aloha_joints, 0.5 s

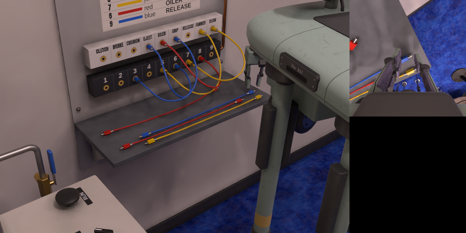R joints 72 94 -84 104 91 -91 48, 714 -168 848, 10 -1 -100, -26 -97 -1, 31. Torso joints 616. Base. Camera -605 657 1637, 80 -30 -53, -35 -94 -1
[1.256, 1.633, -1.469, 1.823, 1.594, -1.580, 0.835, 0.25, 0.616, 0.000, 0.000, 0.000]

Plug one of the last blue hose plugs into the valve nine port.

[1.243, 1.656, -1.481, 1.860, 1.592, -1.584, 1.271, 0.25, 0.612, 0.000, 0.000, 0.000]
